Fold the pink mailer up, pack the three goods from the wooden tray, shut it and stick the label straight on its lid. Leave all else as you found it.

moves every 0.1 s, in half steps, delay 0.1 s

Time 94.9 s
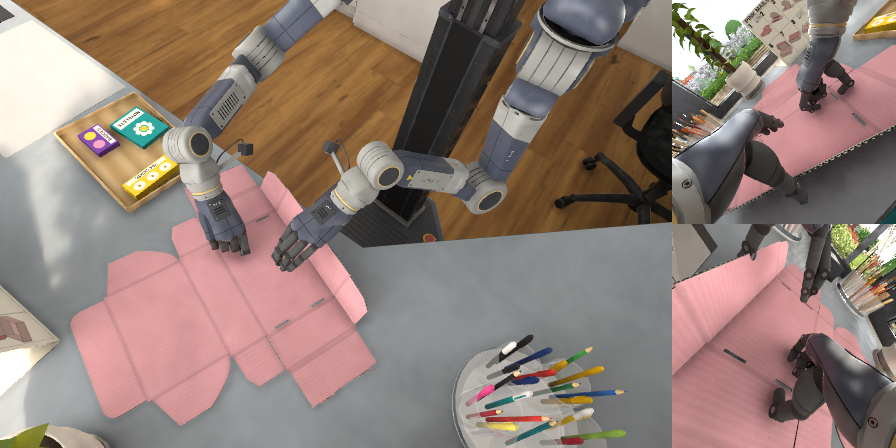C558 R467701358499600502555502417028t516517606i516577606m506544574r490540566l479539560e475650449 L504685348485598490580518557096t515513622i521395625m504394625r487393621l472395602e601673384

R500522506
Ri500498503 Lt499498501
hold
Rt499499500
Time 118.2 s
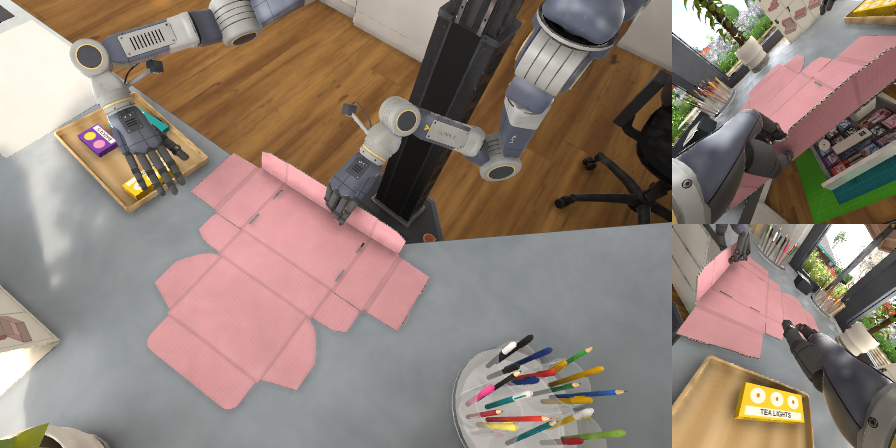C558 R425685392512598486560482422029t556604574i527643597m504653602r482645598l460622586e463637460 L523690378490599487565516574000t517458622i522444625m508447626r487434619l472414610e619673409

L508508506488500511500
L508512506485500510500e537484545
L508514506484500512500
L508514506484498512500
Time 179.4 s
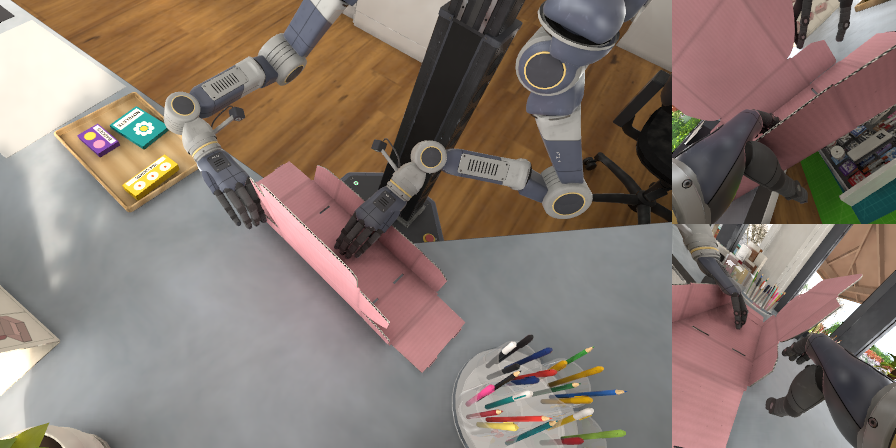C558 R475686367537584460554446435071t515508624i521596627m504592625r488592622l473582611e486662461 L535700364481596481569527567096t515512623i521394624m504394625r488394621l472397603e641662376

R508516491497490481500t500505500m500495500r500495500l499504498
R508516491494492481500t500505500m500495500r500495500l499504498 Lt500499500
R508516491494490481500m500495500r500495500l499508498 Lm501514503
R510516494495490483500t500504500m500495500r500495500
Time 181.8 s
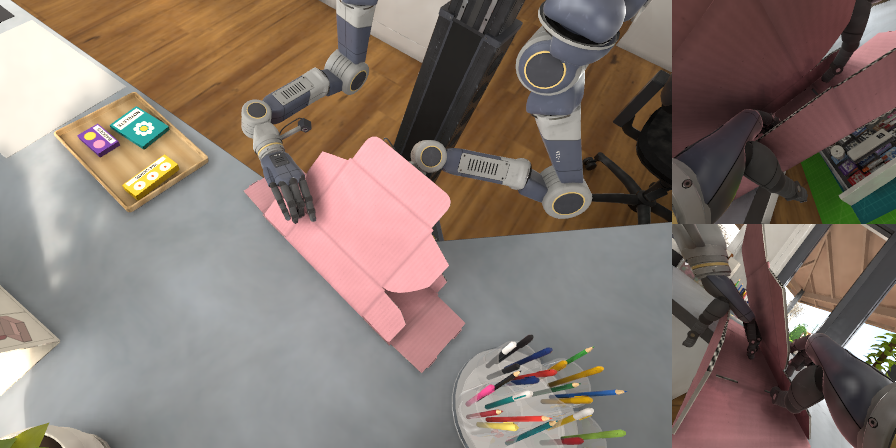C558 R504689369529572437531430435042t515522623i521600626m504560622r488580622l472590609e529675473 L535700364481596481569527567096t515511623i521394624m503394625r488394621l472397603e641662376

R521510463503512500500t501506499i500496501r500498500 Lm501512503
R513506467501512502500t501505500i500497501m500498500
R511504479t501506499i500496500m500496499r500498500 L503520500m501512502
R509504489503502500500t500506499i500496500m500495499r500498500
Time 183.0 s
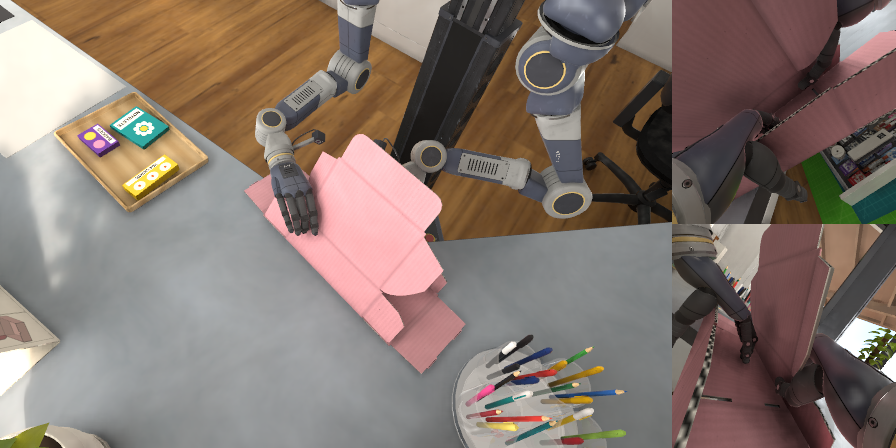C558 R506689363524572435525431432017t515539620i521583626m504559625r488572622l472589609e530675473 L535700364481596481569527567096t515512623i521394624m504394625r488394621l472397603e641662376

Rt502509497i500496500m500491497
Rt501510497i500497500m500495499l500498500 Lm501510502
Rt501511496i500497500
R500500500500500500500t501511496l500498500
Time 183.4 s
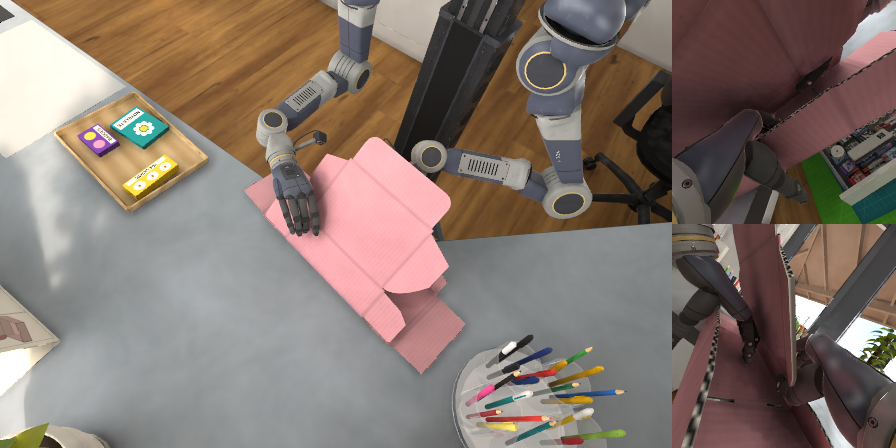C558 R507690363524573436525432432010t517542620i521579626m504554624r488570622l472585609e530675473 L536700364481596481569527567096t515513623i521394624m504394625r488394621l472397603e641662376

R502500499t501516494i500492499m501488497r500495500l500498500
Rt501517493i500492498m501487496r500493500 Lt500499500
Rt501519492i500492498m501486495r500493500l500498500
Rt501520491i500495499m501484494r500495500l500498500 Lm501509502
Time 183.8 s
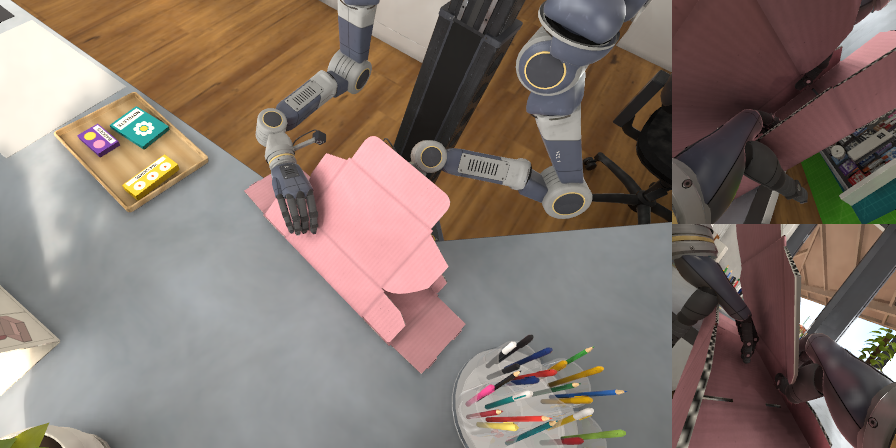C558 R506689363524572435525431432003t518543621i521570624m504554626r488563622l472583609e530675473 L536700364481596481569527567096t515512623i521394624m504394625r488394621l472397603e641662376

Rr500497500 Lm501509503
Rt500516493m501489496l500499500
Rt500505498i500499500m503497498r500501500
Rt500498500i500501499m502503499r500502500l500502500
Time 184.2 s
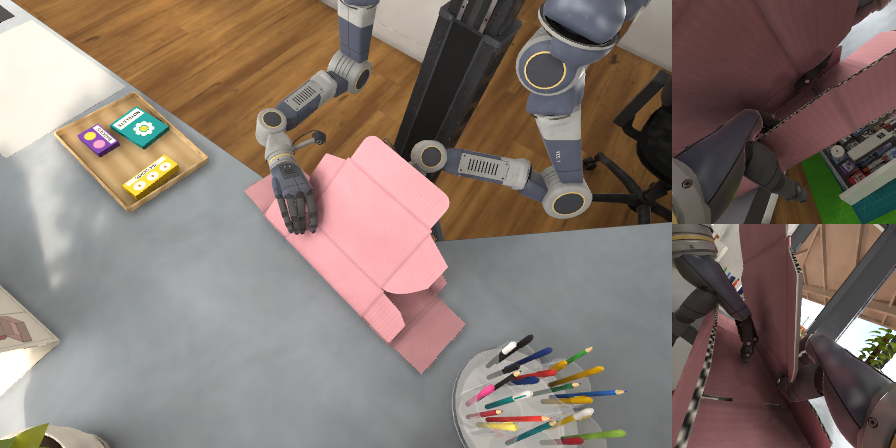C558 R506689363523573435525431432001t519545621i521570624m503552627r488561622l472581609e530675473 L536700364481596481569527567096t515512623i521394624m504394625r488394621l472397603e641662376

Rt499496500i500502500m501504500r500504500l500503500
Rt499496500i500504500m500505499r500505500l500503500
Rt499496501i500505501m500505500r500505500l500504500
Rt498483502i500512501m501514499r500510500l500510498
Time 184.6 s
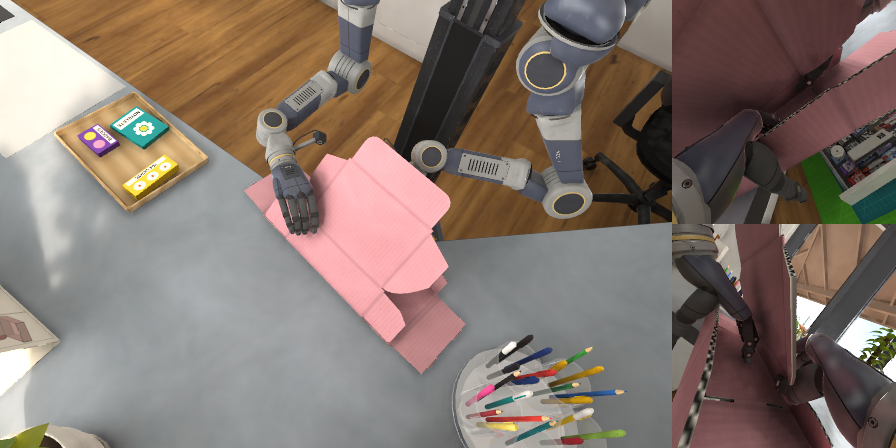C558 R507690363524573436525431432010t518540621i521573624m504557626r488567622l472586609e530675473 L536700364481596481569527567096t515512623i521394624m504394626r488394621l472397603e641662376

Rt498475503i500512501m501517500r500510500
Rt498473501i500507500m501513499r500508500l500504499
Rt498479500i501500500m500510499l501497501 Lm501509502
Rt499486499i500496500l501496502
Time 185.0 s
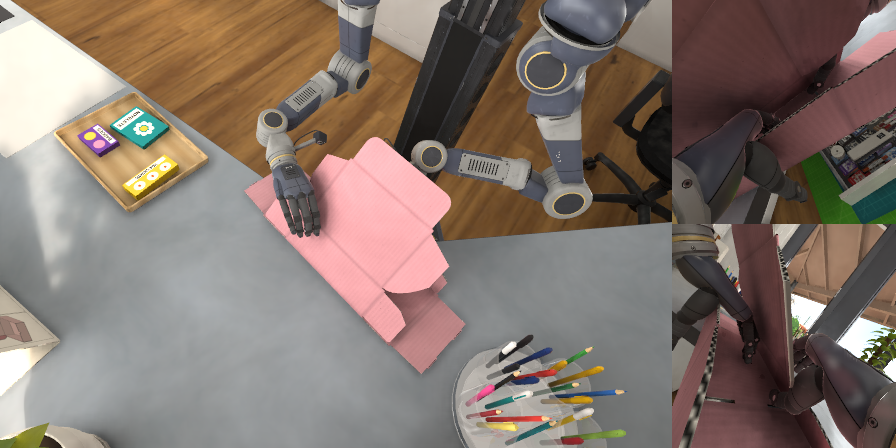C558 R507690363524573436526432432052t515512624i521583625m505574625r488577622l472593608e530675473 L536700364481596481569527567096t515512623i521394624m504394625r488394621l472397603e641662376

Rt500493500i500495500l500495501
Rt500497500i500495500m500501500
Rt500500501l500495500
Rt500501501l500492500 Lt500501500
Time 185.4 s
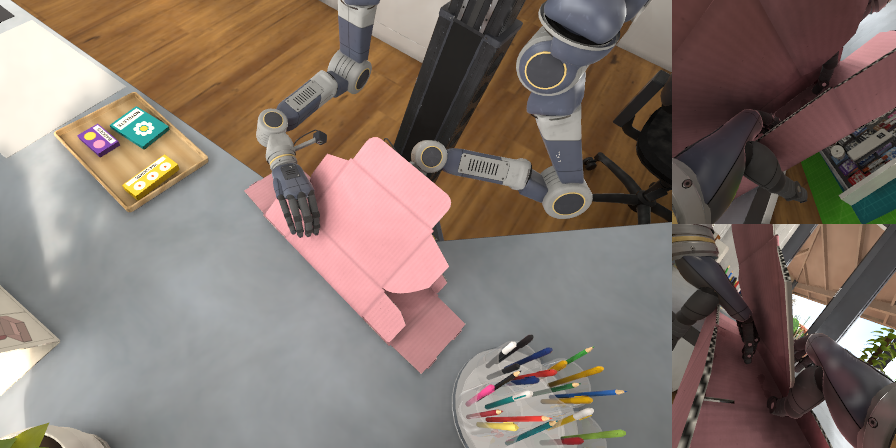C558 R507690363524573436526432432054t514509624i521578625m504577625r488577622l473583611e530675473 L536700364481596481569527567096t515512623i521394624m504394625r488394621l472397603e641662376

Rt500503501i500499500l500492499
Rt500504501
Rt500505500l499502498
Rt500506500 Lt500499500
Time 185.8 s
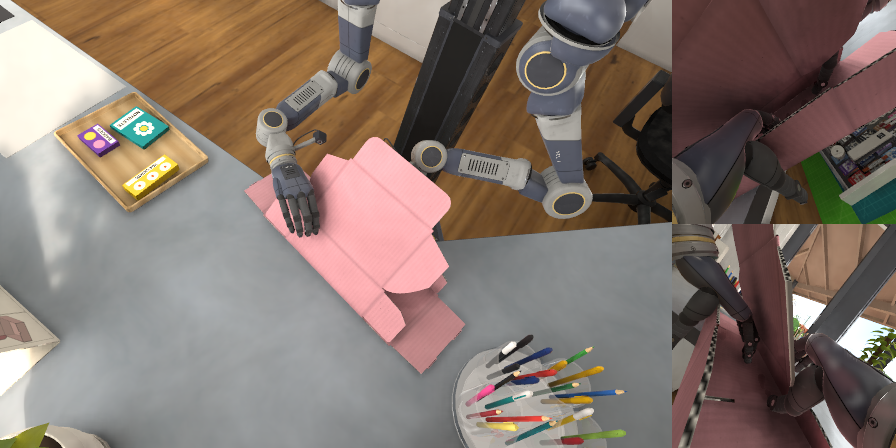C558 R507690363524573436526432432049t514513625i521577625m504577625r488577622l473577609e530675473 L536700364481596481569527567096t515513623i521394624m504394625r488394621l472397603e641662376

Rt501505500
Rt501504500l500501500
Rt501503500
R499500498
R488496492504496502500t501502500 Lm501508502
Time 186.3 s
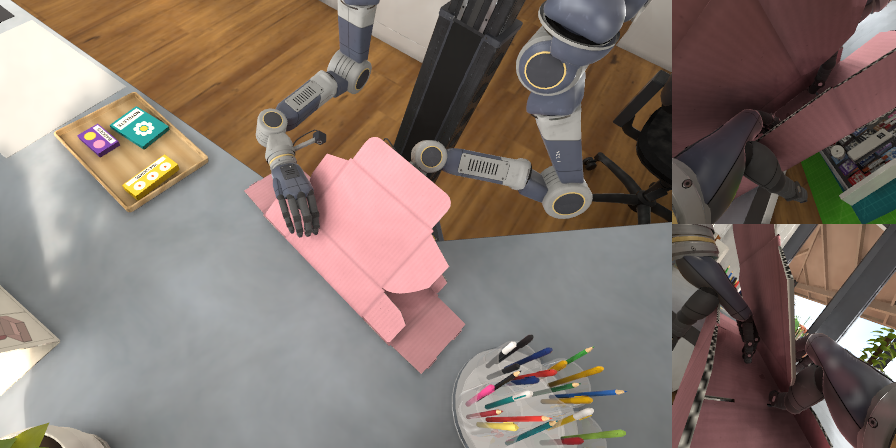C558 R507690363524573436526431432045t515517625i521577625m504577625r488577622l472579609e529675473 L536700364481596481569527567096t515512623i521394624m504394625r488394621l472397603e641662376

R472492487508492503500
R461492486508488503500
R458492489508486503500 L501520502
R458490494508484503500t500499500
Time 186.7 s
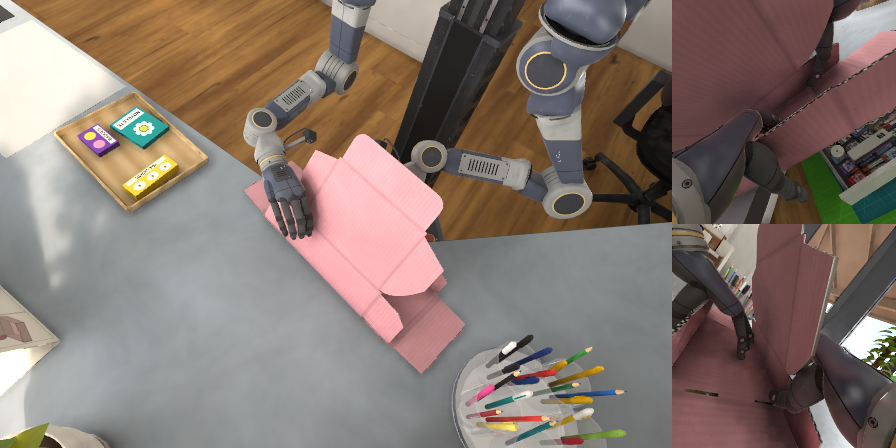C558 R499688360528577443534437430044t516518625i521577625m504577625r488577622l472579609e515674469 L536700364481596481569527567096t515512623i521394624m504394625r488394621l472397603e641662376

R460490500505484503500
R457492506504484502500
R455494513501486502500t497499499
R456494517501488502500t496499499
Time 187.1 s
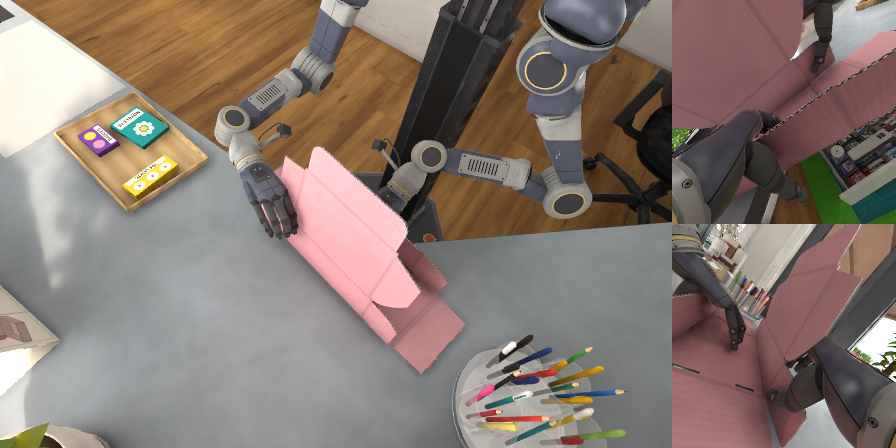C558 R492686361533580449542440432045t518517625i521577625m504577625r488577622l472579609e502671466 L536700364481596481569527567096t515512623i521394624m504393625r488394621l472397603e641662376

R458494521500488500500t495499499
R459494520500490500500t495499500
R462496520500490500500
R462498520500490497500
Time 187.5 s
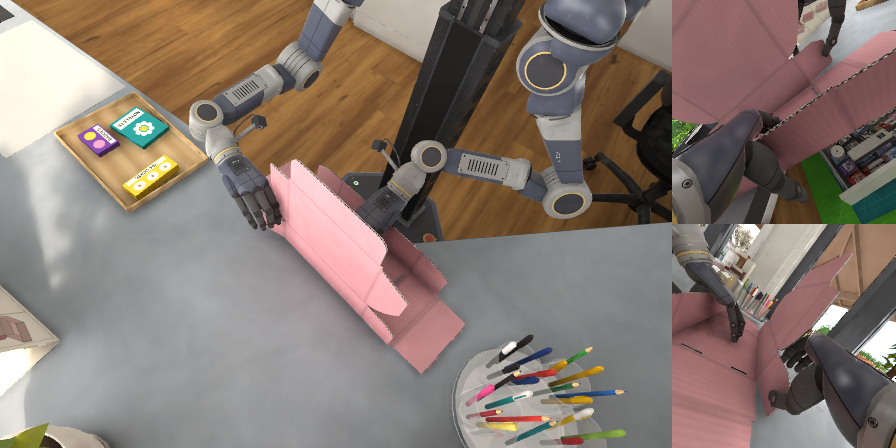C558 R483685366537580452548440436046t515516624i521578625m504577625r488577622l472579609e494667464 L536700364481596481569527567096t515512623i521394624m504394625r488394621l472397603e641662376

R459500520502492496500t498500500i500499500r500499500l500498500
R462500523502492493500t501501500i500499500r500501500l500500501
R466500525502492493500t502501500l500501500
R467502523500494494500r500501500l500501500
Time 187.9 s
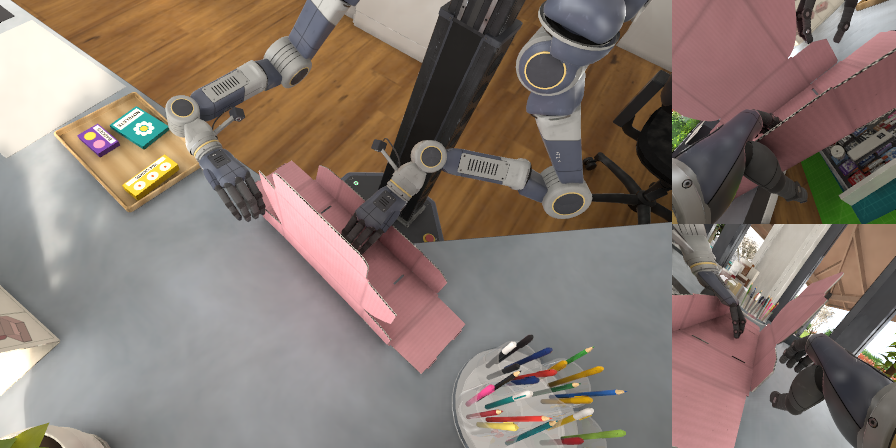C558 R474685372544578456549438439046t514517624i521577625m504577625r488577622l472579610e488664462 L536700364481596481569527568096t515512623i521394624m504394625r488394621l472397603e641662376

R467502523502494496500e470480500
R479502516502496496500 Lt500499500
R493500504502498499500 Lt500498500
Lt500496501
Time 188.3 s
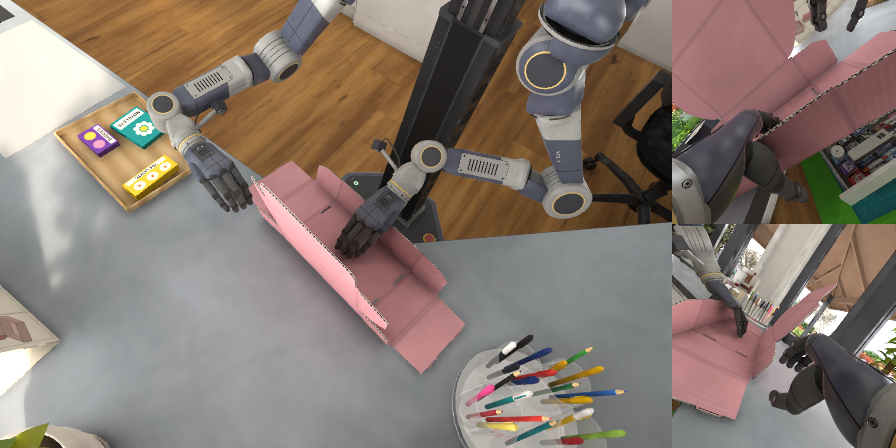C558 R469685375548577458549437440045t515517624i521577625m504577625r488578622l472579609e484661462 L535700364481596481569527568096t515511623i521394624m504394625r488394621l472397603e641662376

Lt501496501
R500502500
hold
R500500500 Lm502508503
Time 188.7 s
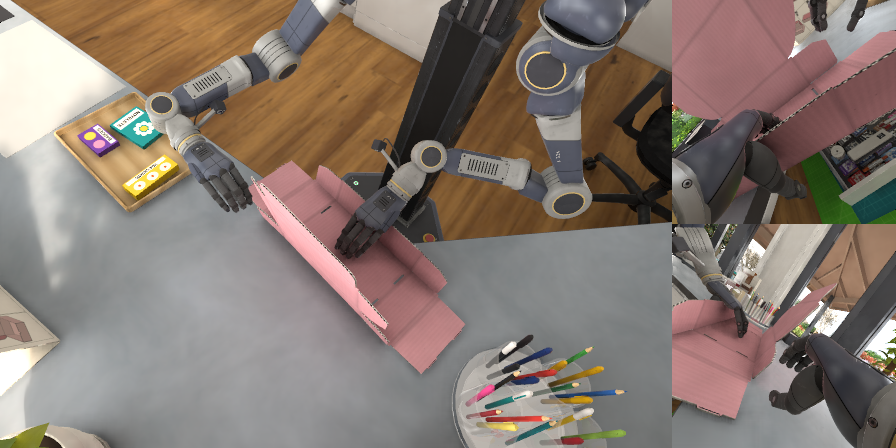C558 R469685375547578458550437440045t515517624i521577625m504577625r488578622l472579609e484661462 L535700364481596481569527567096t516507624i521394624m504394625r488394621l472397603e641662376

Lt500499500
hold
Lt499502500
Lt499505500
Lt499503500
Lt500504499
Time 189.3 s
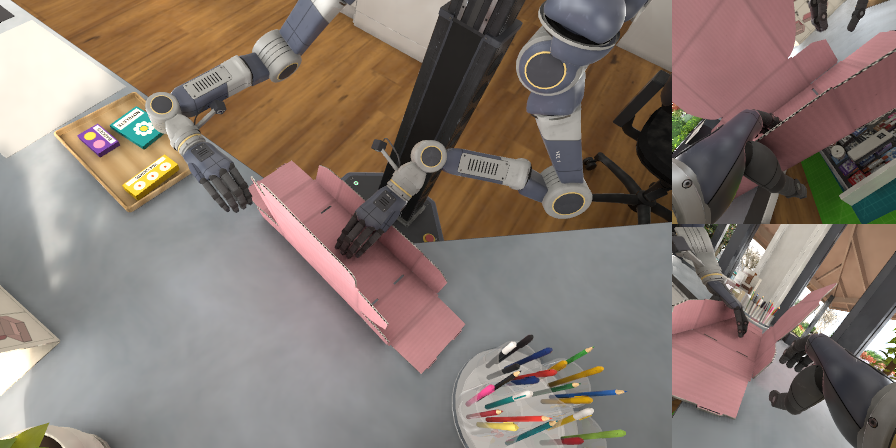C558 R469685375547578458550437440045t515517624i521577625m504577625r488578622l472579609e484661462 L536700364481596481569527568096t515510624i521394624m504393625r488394621l472397603e641662376

hold
R502502499t500505500i500495500m500495500r500495500l500495500
R503506495500500497500
R504508489499498496500i500495500m500495500r500494500l500495500
R501506489t500504500i500495500m500496500r500494500l500495500 Lm502509502
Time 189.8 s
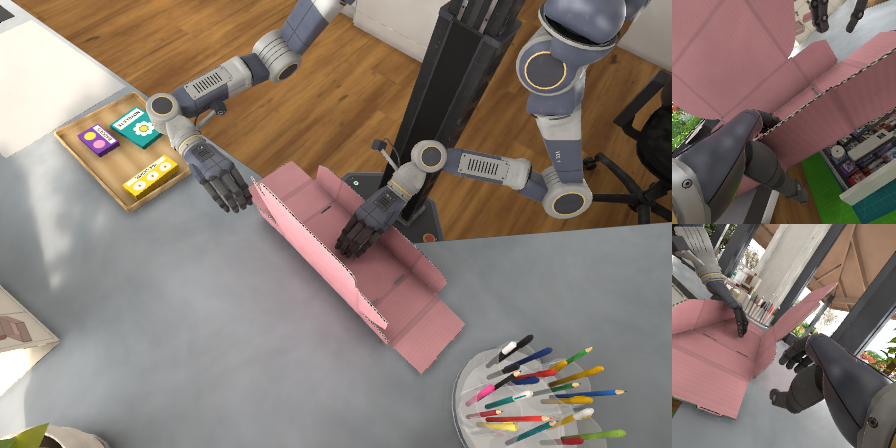C558 R470686374549577458549436441036t515521624i521572625m504573625r488573622l472574609e483660461 L536700364481596481569527568096t515513623i521394624m504393625r488394621l472397603e641662376

R502506487500498497500i500495500m500496500r500494500l500495500 Lt499500500
R504508483499498496500t500503500i500495500m500496500r500494500l500495500
R507510481499498496500t500504500i500495500m500496500r500494500l500495500
R510512481500498497500i500495500m500496500r500494500l500495500
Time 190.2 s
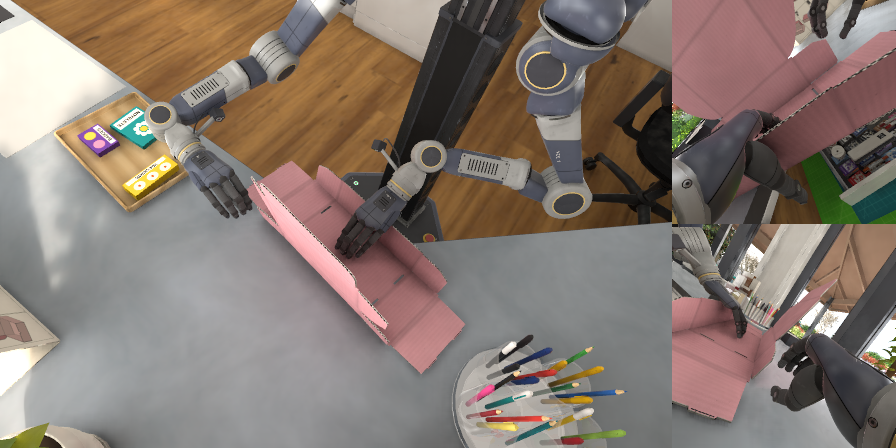C558 R471688371551575458548435442028t515524624i521566625m504568625r488566622l472569609e482659457 L536700364481596481569527568096t515513623i521394624m504394625r488394621l472397603e641662376

R514512482500498497500t500504500i500495500m500496500r500494500l500495500
R515510484500498497500t500504500i500495500m500496500r500494500l500494500
R514508485500498497500t500504500i500495500m500496500l500494500 Lt500499500
R515508484t500504500i500495500m500495500
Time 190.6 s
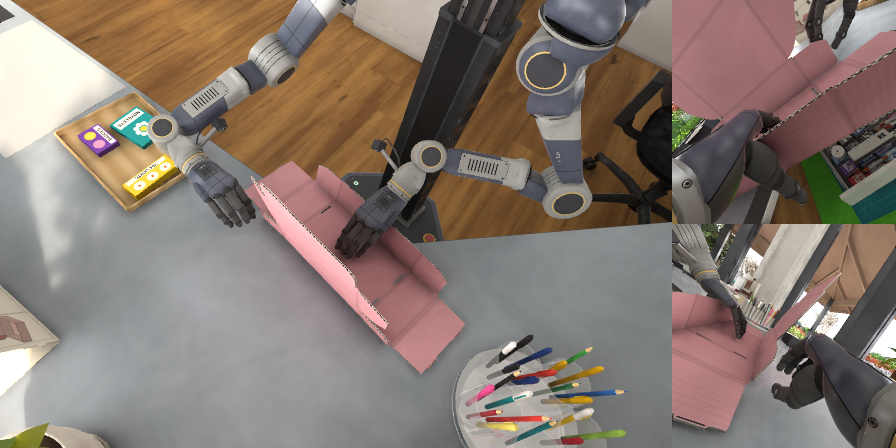C558 R474690367554574460548434442018t515529624i521560625m504563625r488558622l472562609e482658454 L536700364481596481569527568096t515513623i521394624m504394625r488394621l472397603e641662376

R517508483t500504500m500495500 Lt501499500
R520510483500498497500t500504500m500495500 Lt501500500
R515508487t500505500
Rt500501500m499500500
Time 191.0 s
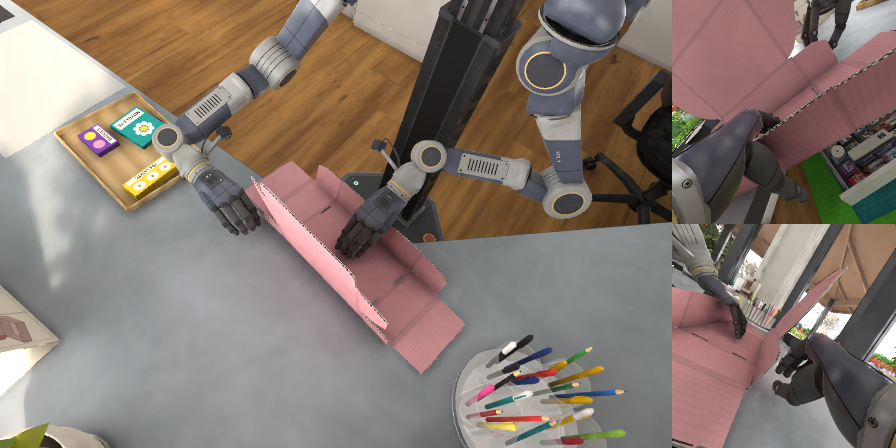C558 R478692364556573460547433443008t515533624i521556625m504557625r488557622l472559609e483658451 L536700364481596481569527568096t515512623i521394624m504394625r488394621l472397603e641662376

Rt501506498i500497499m500499499 Lm501508503
Rt500502500i501500500m500499500
Rt500505499i500498499
Rt501510497i500495498m500497499
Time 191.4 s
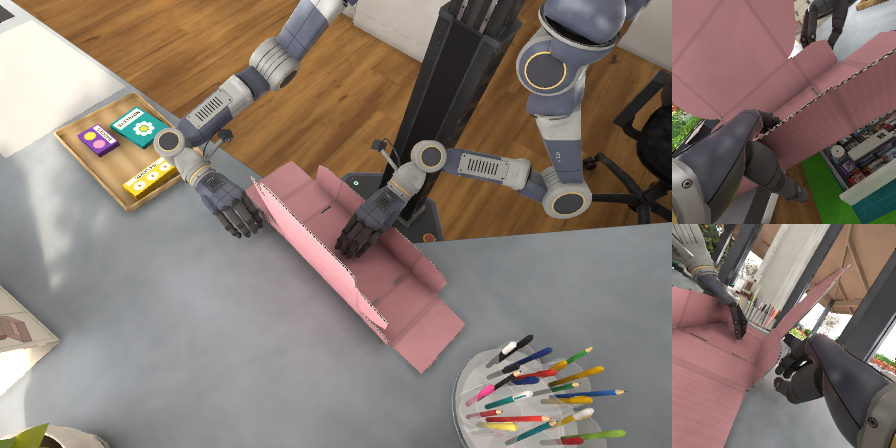C558 R478692363555573460547433443003t515538624i521555625m504556625r488557622l472559609e483658451 L536700364481596481569527568096t516512623i521394624m504394625r488394621l472397603e641662376

Rt501514495i499493497m500496498
Rt499496501i500503501m500501500 Lt499500499
Lm502508502
Rt500494502 Lt499500500
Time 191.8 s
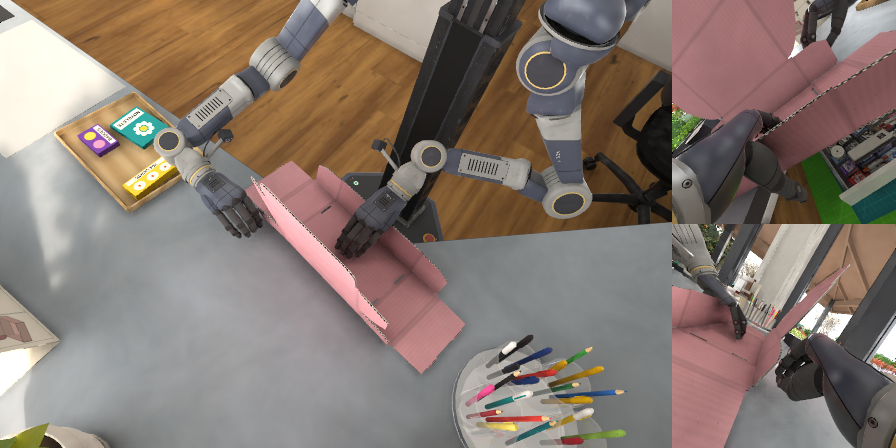C558 R478692363555573460547433443000t515540623i521555625m504555624r488557622l472559609e483658451 L536700364481596481569527568096t515512622i521394624m504394625r488394621l472397603e641662376

Rm500501501
Lt501500501
hold
R501500502
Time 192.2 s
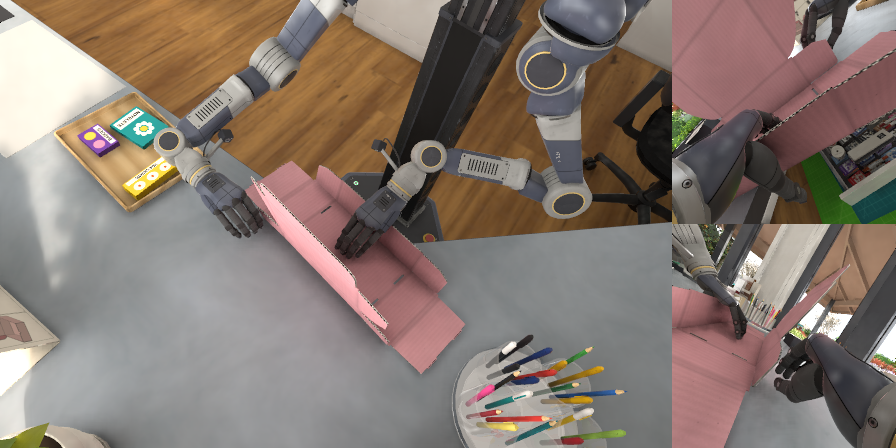C558 R478692363555573460547433443004t515537624i521556625m504556625r488557622l472559609e483658451 L536700364481596481569527568096t515512623i521394624m504394625r488394621l472397603e641662376

R508498512500502500500
R515494524500504503500
R519494528
R519496528498502501500
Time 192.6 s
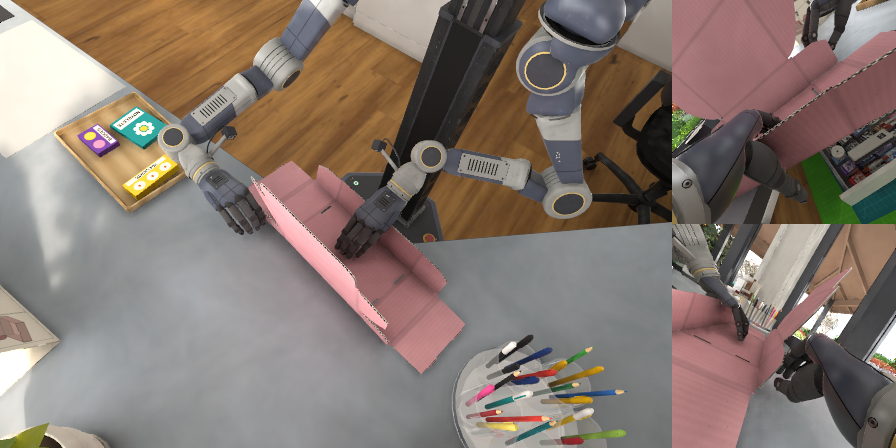C558 R480691367554574459547434442004t515537624i521556625m504556625r488557622l472559609e487662457 L536700364481596481569527568096t515512623i521394624m504394625r488394621l472397603e641662376

R519498528498502501500
R519498528498504501500
R522498526498504501500e532520533
R527500522497506503500
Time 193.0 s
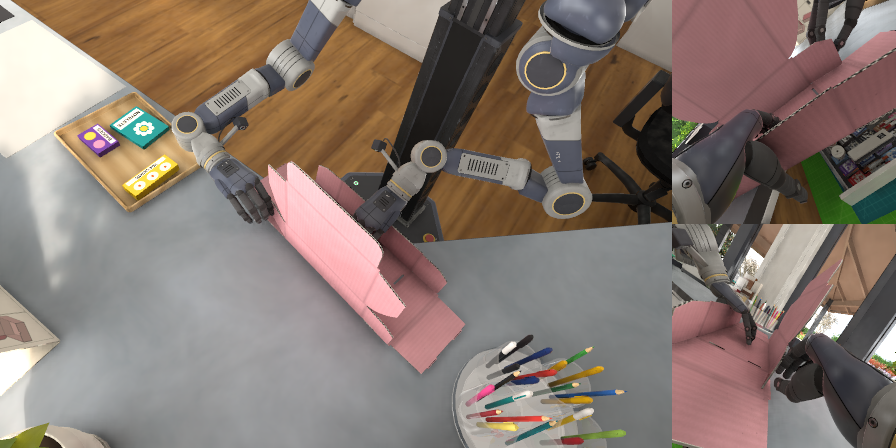C558 R484691373552574457546433441004t515537624i521556625m504556625r488557622l472559609e494667464 L536700364481596481569527568096t515512623i521394624m504394625r488394621l472397603e641662376

R531502518496508501500
R533502513496510501500
R533502511495512504500
R534498508495512504500
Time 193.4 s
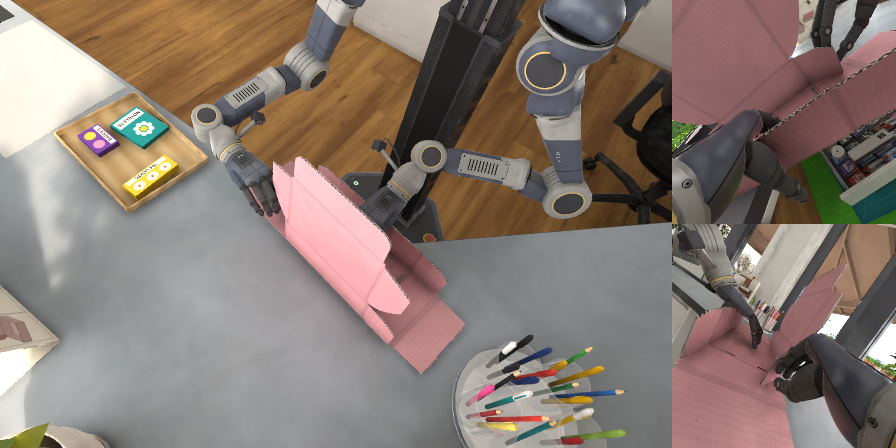C558 R492691376546574450543433440004t515537624i521556625m504556625r488557622l472559609e507672469 L536700364481596481569527568096t515512623i521394624m504394625r488394621l472397603e641662376

R534496499495514504500
R533496492495516504500
R532496488494516502500i500501501
R528496489494516502500
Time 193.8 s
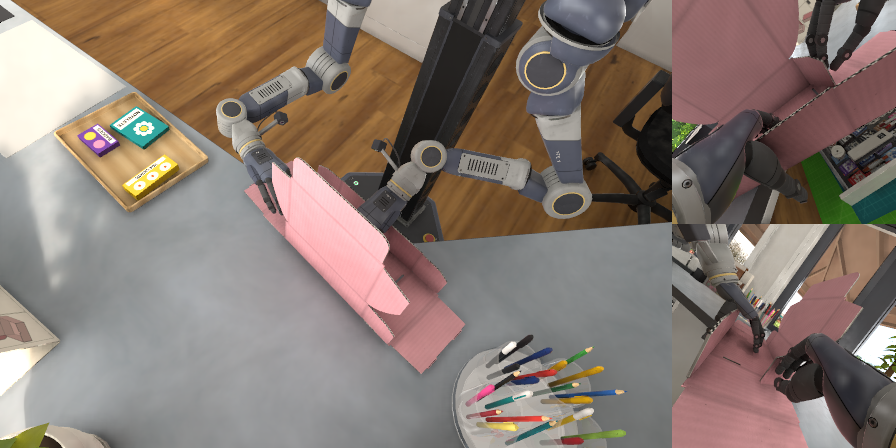C558 R498690375538573443538432438003t515537624i521555625m504556625r488557622l472559609e521675472 L536700364481596481569527568096t515512623i521394624m504393625r488394621l472397603e641662376

R517498493
Ri500501500
R500500500500500500500
Ri500502500 Lm501508503
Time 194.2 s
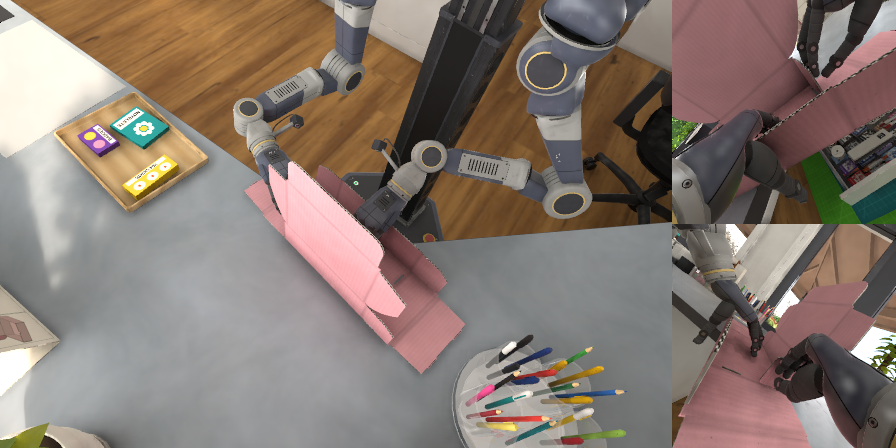C558 R501689374534572440536431437004t515537624i521556626m504556625r488557622l472559609e525675472 L536700364481596481569527568096t515512623i521394624m504393625r488394621l472397603e641662376

hold
R500502497
R509504492500506500500 Lm501508502
R517504485500510500500
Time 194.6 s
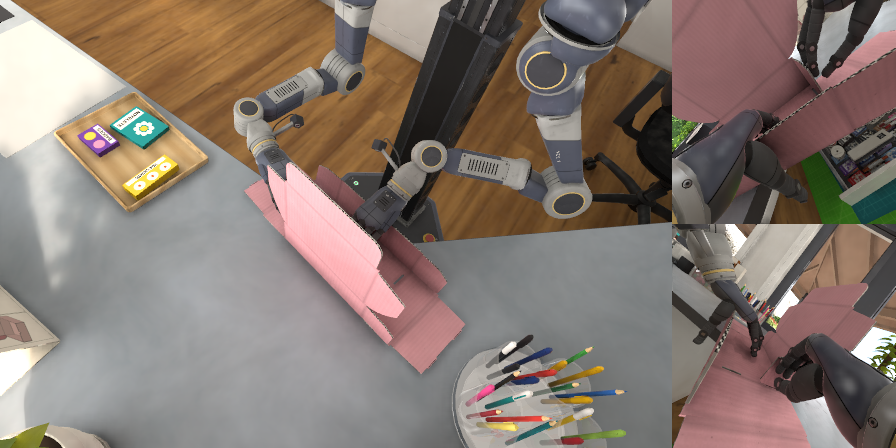C558 R501689374534572440535431437004t515537624i521557625m504556625r488557622l472559609e527675472 L536700364481596481569527568096t515512623i521394624m504393626r488394621l472397603e641662376

R521504482500512500500
R520506480500512500500i500499500
R517506477500512500500 Lt499501500
R514502474501510502500 Lm501509503
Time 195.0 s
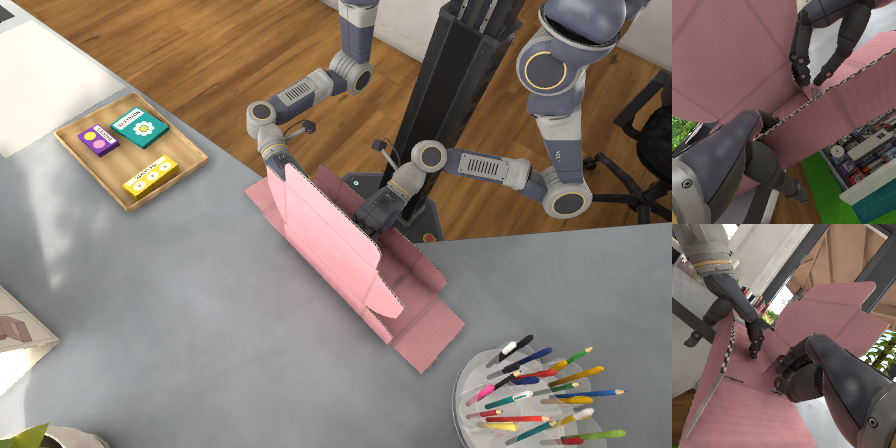C558 R505690370528572437529431434004t515537624i521557626m504556625r488557622l472559609e532675473 L536700364481596481569527567096t515512623i521394624m504393625r488394621l472397603e641662376

R512500474503510500500m500501500
R509498474503510500500 Lm502509502
R507498483
R502500493r500501500
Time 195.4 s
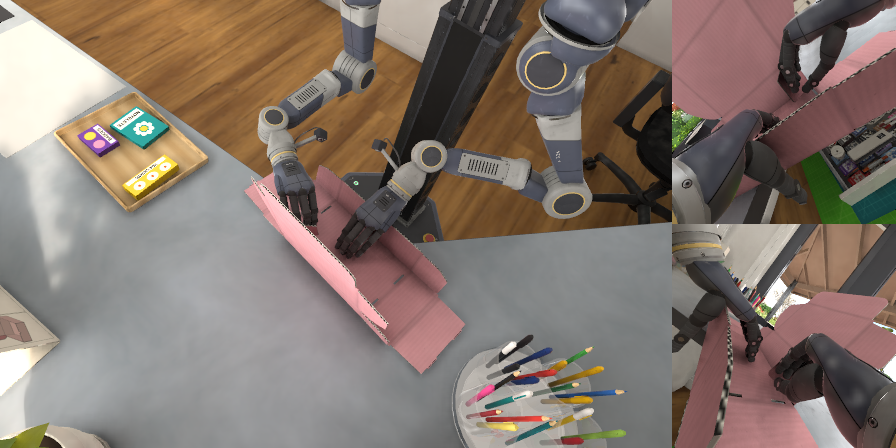C558 R508690364523573436525432431004t515537624i521556626m504556625r488556622l472559609e533675474 L536700364481596481569527567096t514513623i521394624m504393625r488394621l472397603e641662376

R499502498500502500500 Lt501500500
hold
Rr500502500
R499500498
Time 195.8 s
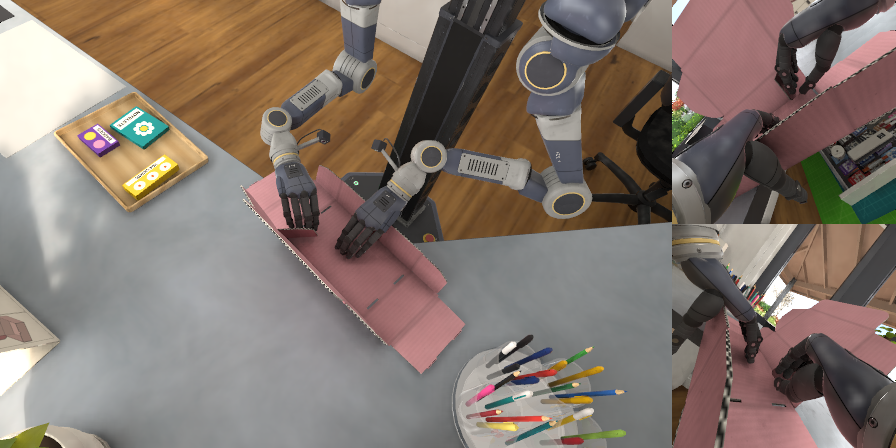C558 R508690364523573436524432431004t515537624i521556626m504557625r488556621l472559609e533675474 L536700364481596481569527568096t515513623i521394624m504393625r488394621l472397603e641662376

hold
hold
Rr499502501 Lm501510502
Lm501510502
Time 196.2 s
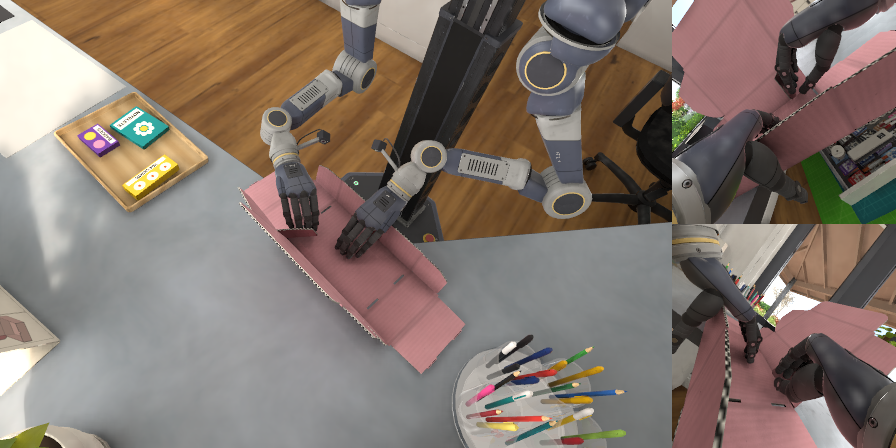C558 R508690364523573436524432431004t515537624i521556626m504557625r488557621l472559609e533675474 L536700364481596481569527568096t515513623i521394624m504393625r488394621l472397603e641662376

Lm501510503
Rr500501501 Lt499499500
hold
Rr500501501
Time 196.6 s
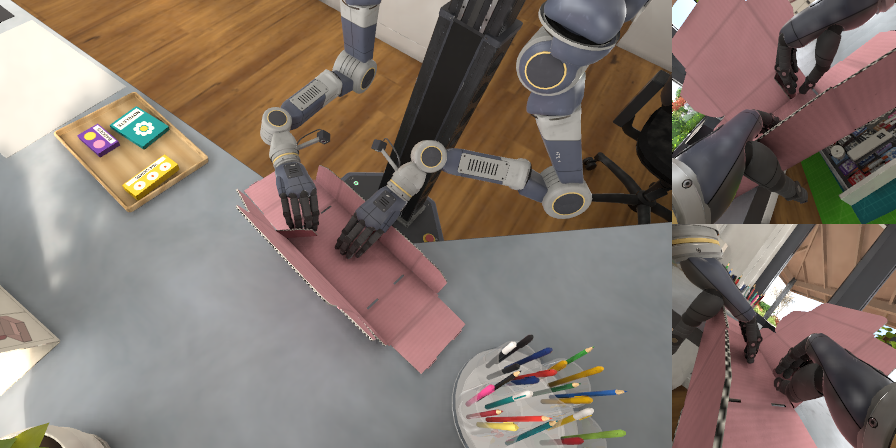C558 R508690364523573436524432431004t515537624i521556626m504557625r487557622l472559609e533675474 L536700364481596481569527568096t515512623i521394624m504393625r488394621l472397603e641662376

hold
Lt500501500
hold
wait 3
Rr501501500
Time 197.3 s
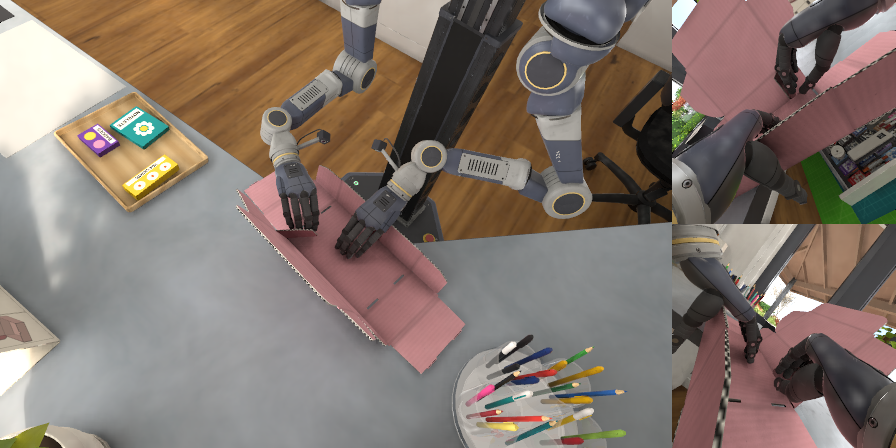C558 R508690364523573436524432431004t515537624i521556626m504557625r488557622l472559609e533675474 L536700364481596481569527567096t515512623i521394624m504393625r488394621l472397603e641662376

Lt501499501
hold
hold
Rr499500500
Re493500504 Lm501511503
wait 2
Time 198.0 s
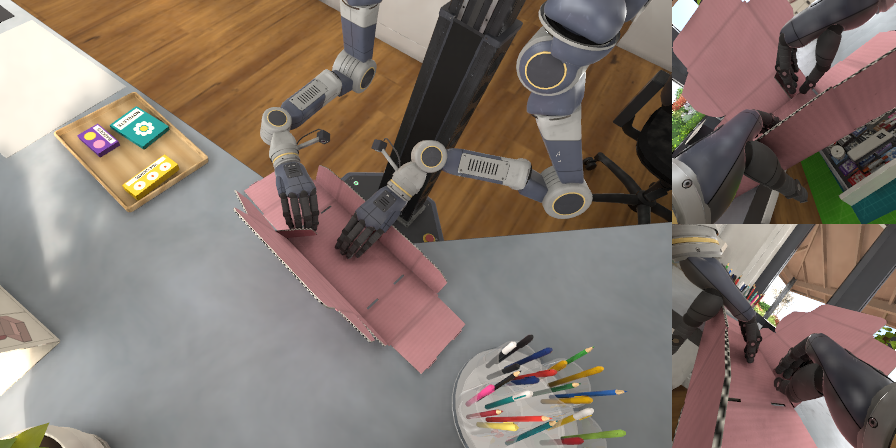C558 R508690364523573436524432431004t515537624i521556626m504557625r487556621l472559609e532675474 L536700364481596481569527567096t515512623i521394624m504393625r488394621l472397603e641662376

hold
R499502493
R499502487r500501501 Lm501511502
R499502490 Lt500501500
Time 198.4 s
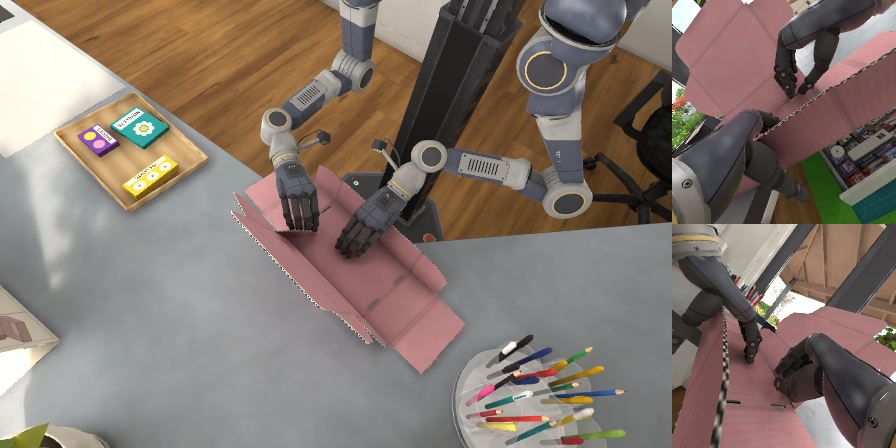C558 R508690363523573436524432431004t515537624i521556626m504556625r487556621l472559609e531675474 L536700364481596481569527567096t515512623i521394624m504393625r488394621l472397603e641662376

R497500500500498500500
R494500524500492500500
R487500549500488500500
R484500557500486500500
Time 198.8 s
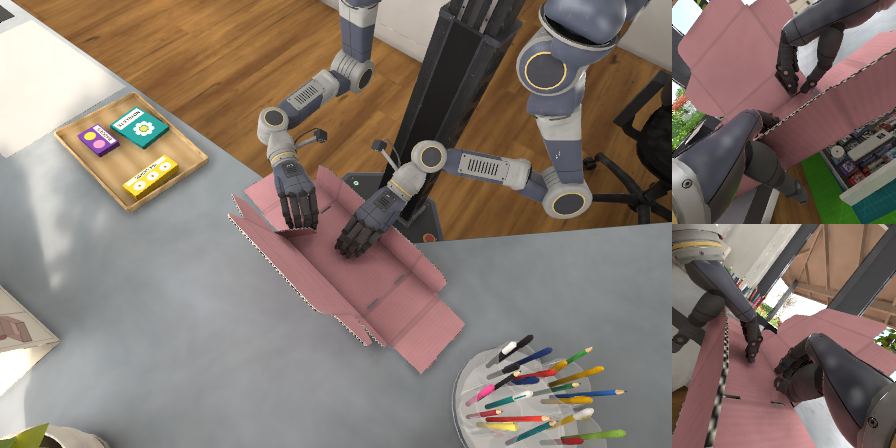C558 R506690369526573437529432432004t515537624i521556626m504556625r487557622l472559609e532675474 L536700364481596481569527567096t515513623i521394624m504394625r488394621l472397603e641662376

R481498557500486500500
R477496552500488500500r500500499 Lm502511502
R474494549503490500500
R471494549503490500500
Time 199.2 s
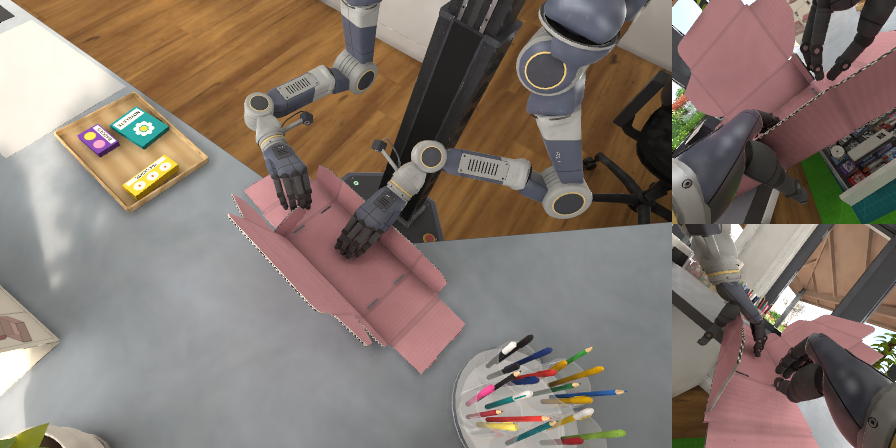C558 R501689381531574440535433435004t515537624i521556626m504556625r487557621l472559609e533675473 L536700364481596481569527567096t516512623i521394624m504394625r488394621l472397603e641662376

R473494551501492502500 Lt499500500
R479496555
R488498559500500503500e516498510
R495498558498502504500 Lm501510503
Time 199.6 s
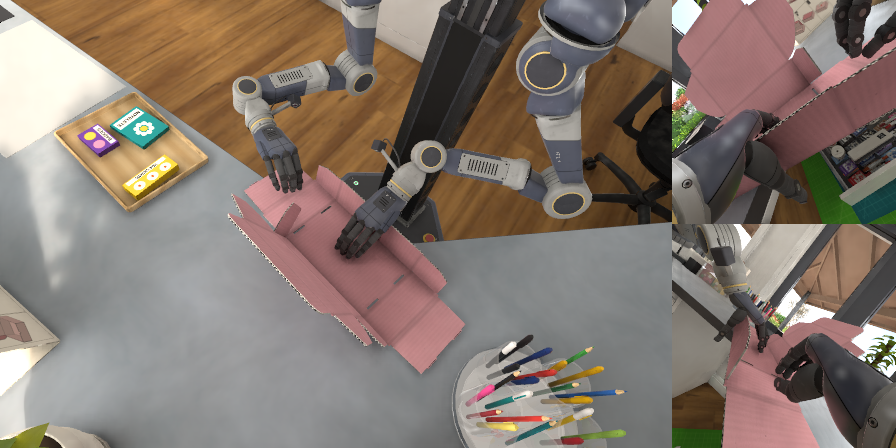C558 R497688391531574440537433436004t515537624i521556626m504556625r487557621l472559609e534675473 L536700364481596481569527568096t515512623i521394624m504394625r488394621l472397603e641662376

R503500564500504506500
R512502559500508506500
R524504551498512504500
R534504548498512504500
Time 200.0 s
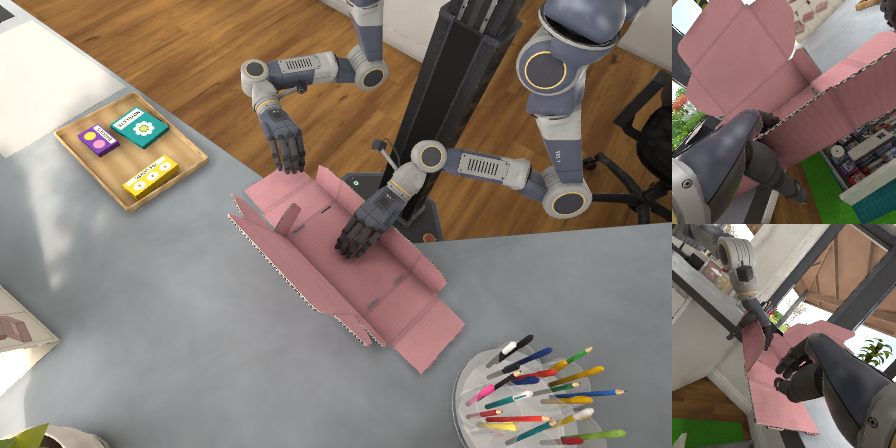C558 R500688404525574438535433434004t515537624i521556626m504557625r487557621l472559609e545672479 L536700364481596481569527568096t514512623i521394624m504393625r488394621l472397603e641662376

R538506544497512505500 Lt501499500
R543508537497512505500 Lm501511503
R549508529498512504500 Lt501500500
R556506515498512504500e570454537 Lt500501500
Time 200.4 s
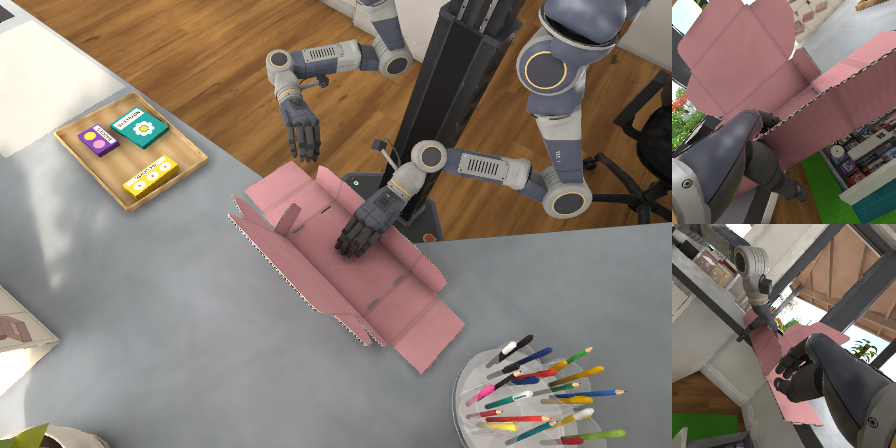C558 R510690413515574434532434432004t515537624i521556626m504557625r487557621l472559609e561665486 L536700364481596481569527567096t515511623i521394624m504393625r488394621l472397603e641662376

R556506504497510503500e558448550
R552506489498508501500e539452554
R548508476498506501500
R543510465
